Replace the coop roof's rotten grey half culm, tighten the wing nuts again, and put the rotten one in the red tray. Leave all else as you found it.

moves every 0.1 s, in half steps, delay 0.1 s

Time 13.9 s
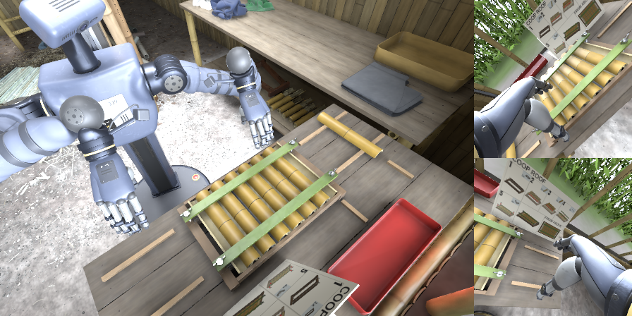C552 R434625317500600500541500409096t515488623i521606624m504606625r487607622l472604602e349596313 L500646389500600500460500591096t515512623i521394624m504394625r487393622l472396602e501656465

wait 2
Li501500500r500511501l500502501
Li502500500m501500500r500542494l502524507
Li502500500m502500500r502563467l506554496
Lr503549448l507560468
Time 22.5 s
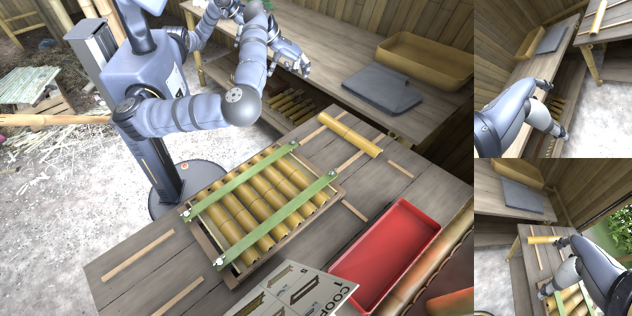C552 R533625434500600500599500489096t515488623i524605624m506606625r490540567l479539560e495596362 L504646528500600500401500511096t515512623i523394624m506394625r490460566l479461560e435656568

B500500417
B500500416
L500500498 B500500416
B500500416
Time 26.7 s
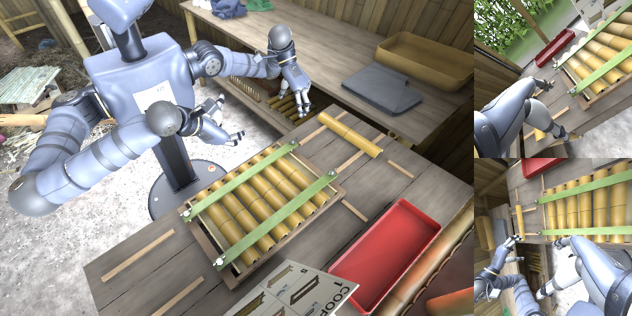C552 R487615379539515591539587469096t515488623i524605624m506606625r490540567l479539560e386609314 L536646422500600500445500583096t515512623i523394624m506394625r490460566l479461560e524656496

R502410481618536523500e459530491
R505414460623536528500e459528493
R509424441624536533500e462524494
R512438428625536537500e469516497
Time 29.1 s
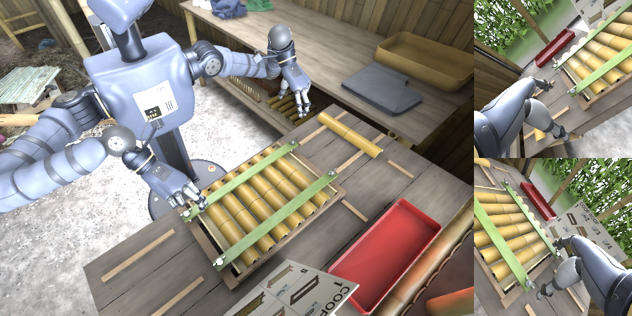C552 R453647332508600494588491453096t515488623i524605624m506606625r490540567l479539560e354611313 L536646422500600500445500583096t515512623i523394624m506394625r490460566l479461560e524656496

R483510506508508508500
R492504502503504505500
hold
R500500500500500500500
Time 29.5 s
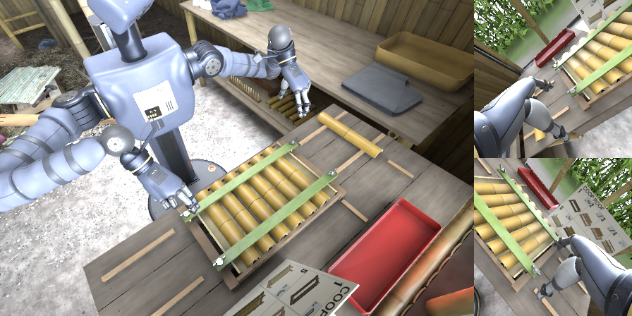C552 R448650333500600500584500446096t515488623i524605624m506606625r490540567l479539560e354611313 L536646422500600500445500583096t515512623i523394624m506394625r490460566l479461560e524657496

hold
hold
R500516502t500508501i500489501m500492500 L500502482500492500500t500492501i500511501m500508500e509472512
R500532502t500512501i500485501m500488500 L503508460500484500500t500488501i500515501m500512500e519440520
R498550500t500513501i500487500m500488500 L504520438500474500500t500487501i501513500m500512500e530414514
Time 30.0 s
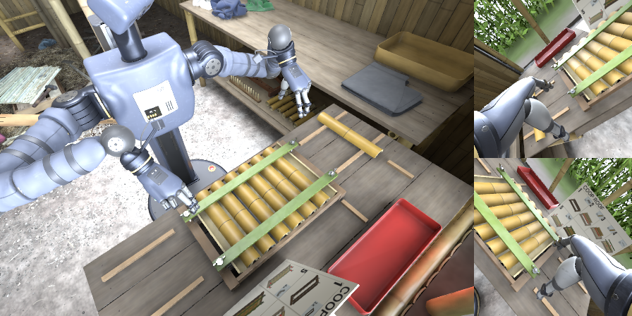C552 R448651333500600500584500446096t515490624i524602625m506604625r490540567l479539560e354611313 L537646420500600500443500582096t515510624i523398625m506396625r490460566l479461560e525654497

R498558498t500512500i500489500m500488500 L504534425500466500500t500488500i501511500m500512500
R500552498t500513500i500488500m500488500 L502550436500464498500t500487500i500512500m500512500
R500536500t500512500i500488500m500488500 L502562452498466498500t500488500i500512500m500512500
R500522502t500512500i500488500m500488500 L502560471498472498500t500488500i500512500m500512500
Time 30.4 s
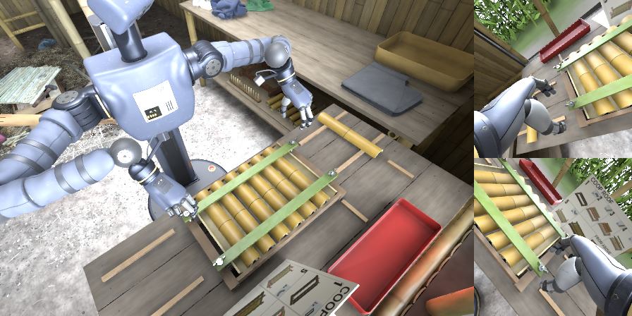C552 R448662333500600500584500447063t515507624i524584625m506587625r490540567l479539560e353617313 L537654407500600501426499567063t515493624i524416625m506413625r490460566l479461560e532632498

Rt500510500i500495500m501488500 L503550485498478500500t500490500i500505500m500512500
Rt500508500i500495500m501495500 L501534494498484500500t500491500i500505500m500505500
Rt500502500i500497500m500495500 Lt500498500i500503500m501505500
Rt500503500 Li500501500m501501500
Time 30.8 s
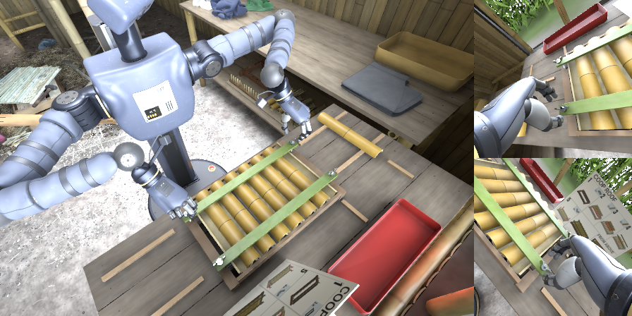C552 R448665333500600500584500447037t515521624i524572625m507573625r490540567l479539560e353619313 L538665402500600500415500553036t515479624i524428625m506427625r490460566l479461560e534608495

Rt501508498i500496499m500494498r500500498l500501499 Lt501492498i499505499m500506498r500500499l500500499
Rt500502500i500499500m500499500r500500499l500501500 Lt500498500i500501500m500501500r499500500l501500500
Ri500501500 Lt500492499i500504499m500504499r500500499l500500499
Rm500502501 Lt499502501i500498501m500499501r500500501l500500501
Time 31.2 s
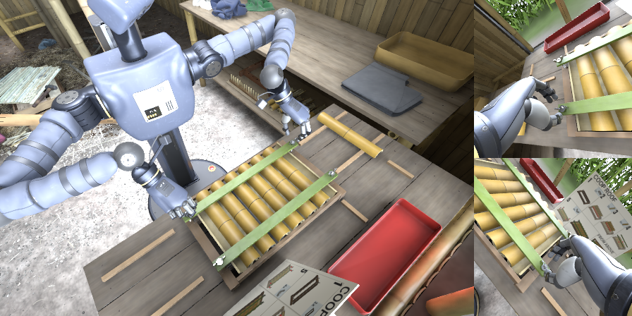C552 R448665333500600500584500447029t515525624i524569625m506569625r490540566l479539559e353619313 L538665402500600500415500553029t515475624i523431625m506430625r490460566l479461559e534609495

Ri500501500 Li500498500
Rt500501500m500499500 Lt500502501i500499501m500499501
R498510498500498500500t500504499i500499500m500498499 L498512500t500497500i500502500m500501500r500500499l501500500
R497528497500496500500t501516496i499493498m500492497r500500498l500500498 L498528500500502500500t501487497i499507499m500506498r500500497l501500498
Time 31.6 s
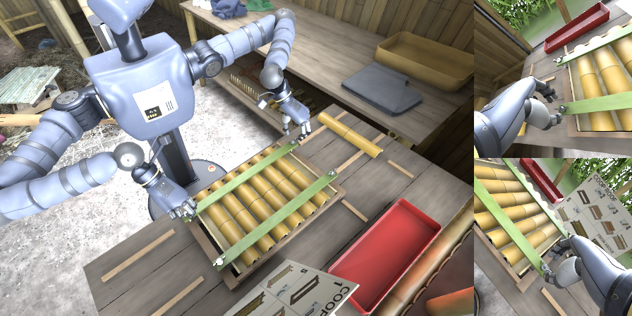C552 R448665333500600500585500447032t515524624i524571625m506570625r490540566l479540560e353619313 L538665402500600500415500553030t515476625i524430626m506430625r490460567l478461560e534609495

R497538497500496500500t500505499i500498499m500498499r500500501l500499500e494514501 L500536500t500494499i500503499m500503499r500500499l500500499e502508500
R500536498t501514496i499493498m500494498r500500499l500500498 L500536500t500503500m500500501r500500501e503500495
R500524500t499493502i501501501m500502502r500500501l500500501 L500526500l500500501e503496495
R500512500t500503500i500499501m500498501r500500499l501500500 Li500499501e502498498
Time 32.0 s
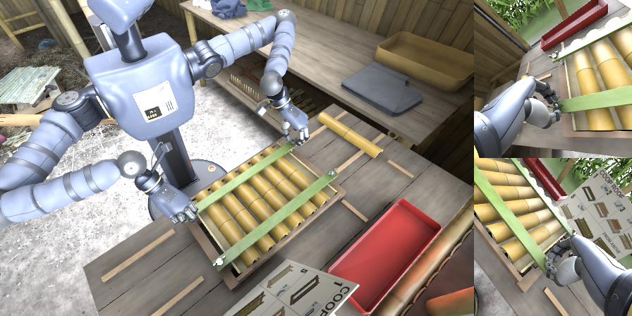C552 R448672333500600500586500448013t516537621i523565624m506564623r490540565l478539558e352621313 L538672402500600500416500554022t515471624i523434625m506433625r490460566l479461559e535610494

Rt499490503i501503502m500503502r500500501l501500501
Ri500501501
R500500500t500496501m500500501 Li500501500m500501500
Rt500505500i500496500m500495500 Lt500496501i500506500m500506500
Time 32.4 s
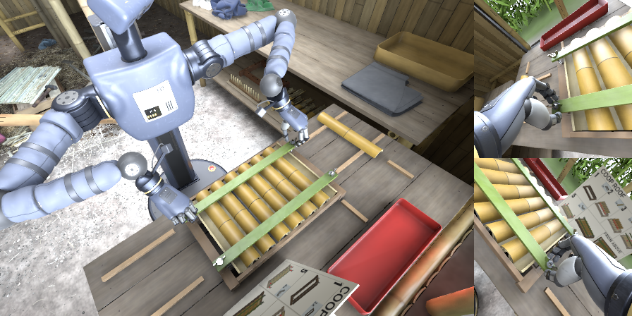C552 R448673333500600500586500449023t515527624i524565625m506566625r490540566l479539559e352622313 L538673402500600500416500554026t515474624i523433626m506433626r490460566l479461560e535609494

hold
Rt500505500i500495500m500494500 Lt500495500i500506500m500506500
Rt500504500i500495500m500499499 Lt500494500i500506500m500505500
Rt500499500i500495500m500500499 Lt500494500i500501500m500505500
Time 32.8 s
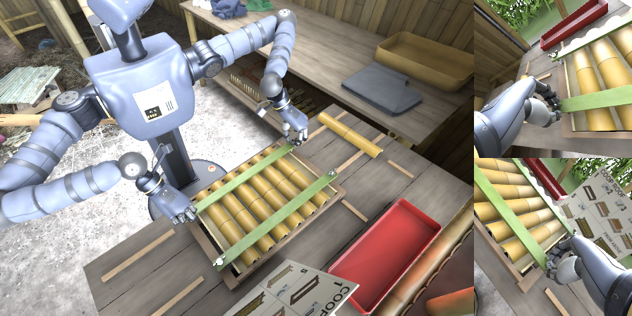C552 R448673333500600500586500448015t515532625i524561625m506563626r490540566l479539559e352622313 L538673402500600500416500554015t515469625i524439626m506439626r490460566l479461560e535609494

Rt501506498i500498499m500495498 Lt500495500m500501500
Rt502516494i499493497m499490497r500501498l500500498 Lt500494498i499507498m500504498r500500499
Rt503526490i498488495m499487495r500500497 Lt501484494i498512496m499509496r500500497l500500498
Rt502522492r500500497l500500497 Lt503475489i497517494m499514493
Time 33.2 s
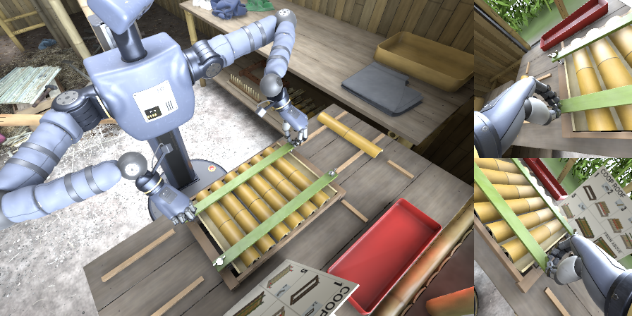C552 R448673333500600500586500448009t515535624i524560625m506557624r490540565l479539558e352622313 L538672402500600500416500554011t515466625i524439626m507440626r490460566l479461560e535609494

Rt502517494i498491497m500495498r500500497 Lt503473488i497517494m499514493r500500497l501500497
Rt502520492i497490496m500493497r500500497l501501498 Lm499515493r500500497
Rt502517494i497491497m500495498r500500497l501501498 Lr500500497l501499498
Rr500500497l500501498 Lr500500497l501499498
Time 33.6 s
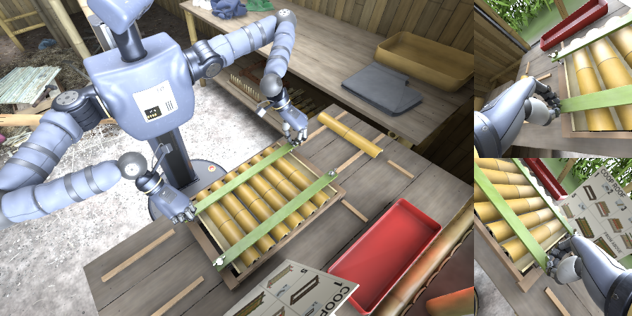C552 R448673333500600500586500448008t515536624i524560625m506557624r490540561l479540555e352622313 L538673402500600500416500554007t515464624i524442626m506441626r490460562l479461556e535609494

Rt503519493i498489496m500493497l500500498 Lr500500497l500500498
Rt503523490i498487495m500491495r500501497l500500498 Ll500500498
R500500500500486500500t503525489i498486494m500490495l500501498 L500502502500484500500r500499497l500500498
R500500500500462500500t502517494i498490497m500494497l500501498 L500502502500460500500
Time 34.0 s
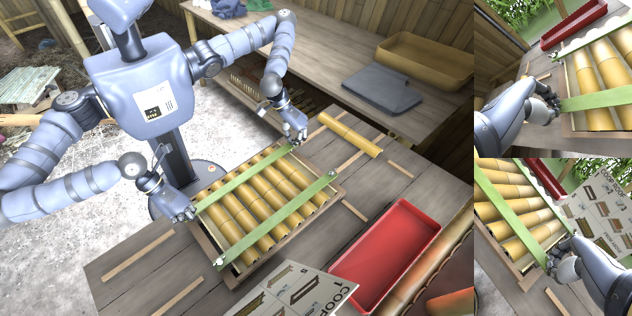C552 R448673333500600500586500449008t515536624i524560625m506557624r490541558l479541553e352622313 L538673402500600500415500553007t515464624i524442626m506441626r490460559l479460553e535609494

R502500500500444500500t502518494r499501499 L500502502502444500500m499515492l500499498
R502500500500440500500t500516494 L500502502502440500500
R500502502500440500500t499519492i498487495m499494497r500501499 L502502502500440500500r499499499
R500502502500440500500t499522491i498486495m499493497r500502499 L501502504500440500500
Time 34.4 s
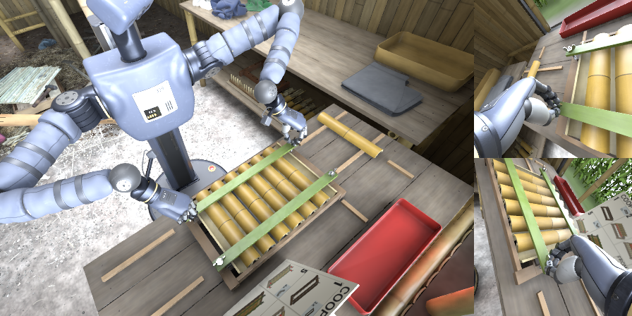C552 R448673333500600500599500486008t518535624i523561626m506556624r490542556l478541551e347621314 L538673402501600500401501517007t515464624i524442626m505441625r490459557l478459551e537593479

R500500502500456498500t499524490i498484494m499492496 L501502504500454500500
R500500502500480498500i498485494 Lm500514493r500498499l500499500
Rm500492496 L501502504500494502500
Rt499515494i498489496m501495498
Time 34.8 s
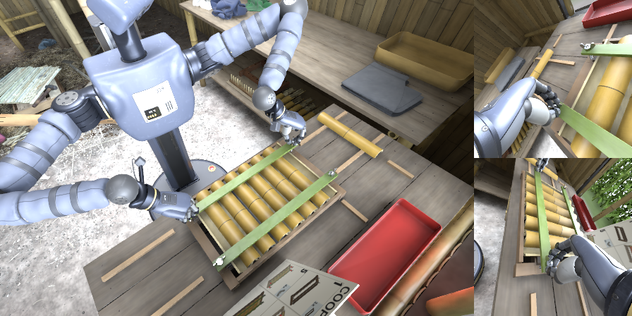C552 R448673333501600500599499512007t515536624i524560625m505556624r490543556l478541551e346621314 L538673402500600499400500491007t515464624i524443626m506442625r490457556l478458551e537587467

Rt500516494 Lt503475489i497514494m500513493
Rt500508498i499495499m500497499 Lt501488496i499507498m500506497
Rt500501500i499500500m499500500 Lt500501500i500499500m499500500
Rt500499500i500502500m499501500 Lt500501500i500498500m499498500
Rt500498500i500503500m500503500 Lt500502500i499497500m500497500
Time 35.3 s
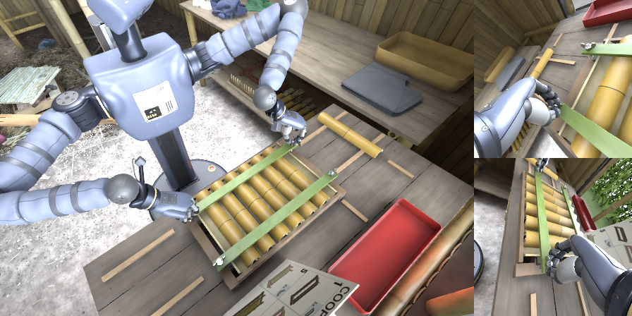C552 R448673333501600500599499512009t515535624i524561626m505557624r490543556l478541551e346621314 L538673402500600500400500491009t515466624i524442626m506441625r490457556l478458551e537587467

Rt500497500i500504500m500504500 Lt500503500i500496500m500496500
Rt500491500i500508500m500510500r500498502l500499501 Lt500508500i500490500m500492500r500501502l500501502
Rt500480500i500515500m500519501r500499504l500499503 Lt500518499i501481499m500485500r500502506l500501503
Rt500473499i500518500m501521501r500498507l501497504 Lt500528499i501471498m501480500r500501504l501502505
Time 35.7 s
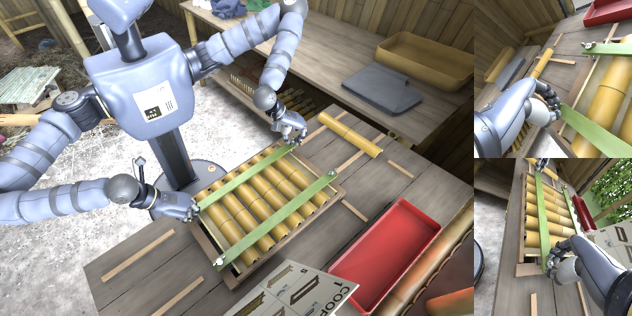C552 R448673333501600500599499512019t515531624i524566625m505562624r490543556l478541551e346622314 L538673402500600500400500491018t515470624i524438625m505436625r490457556l478458552e537587467

Rt500484500i500514500l501499505 Lt500526498i499474497r500501506l500501503
Rt500495500i499509500m501507500r500500504 Lt500512500i499492500r500501505l500500503
Ri499503500r500500502l500500503 Lt500498501i499504502r500502503l500500502
R500500500i499500500r500500502 Lt500493501i500507502r500500502
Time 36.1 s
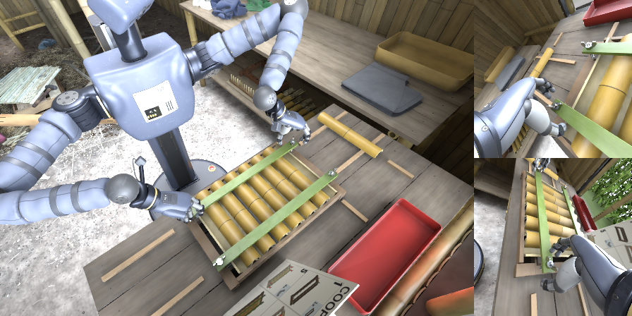C552 R448673333501600500599499512061t515508624i524585626m506583625r490541563l479539557e346622314 L538673402500600500400500491070t515498623i524409623m506416625r490459564l478460556e537588467

Ri500499500l500500502 Lr500500501l501500501
Rr500499501 Lt500497500r500500501l501500501
Rr500499501 Li500501500
Ri500499500 Ll500501501
